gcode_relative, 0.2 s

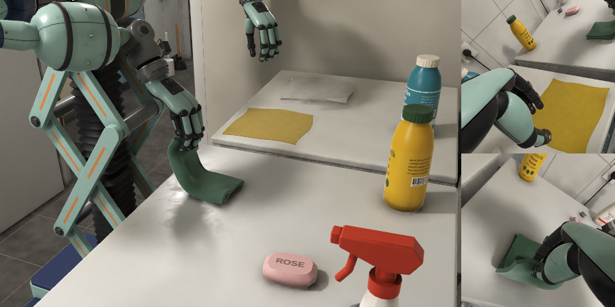R 452 -289 98, -6 1 -100, 98 -21 -7, 4, tips 16 49 123, 21 67 125, 4 69 125, -13 64 122. L 467 122 170, -1 -1 -100, -82 58 0, 34, tips 15 -23 125, 21 -71 125, 4 -71 125, -13 -72 121. Camera 898 -1069 526, -35 81 -46, 92 39 -2

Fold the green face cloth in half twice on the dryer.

T1 G91 G1 X20.4 Y-3.0 Z9.2 A0.6 B2.4 C-2.8 S0.1
T1 M100 (ring) 0.0 -1.4 0.0
T2 G91 G1 X0.0 Y0.0 Z0.0 A0.0 B0.0 C0.0 S33.8
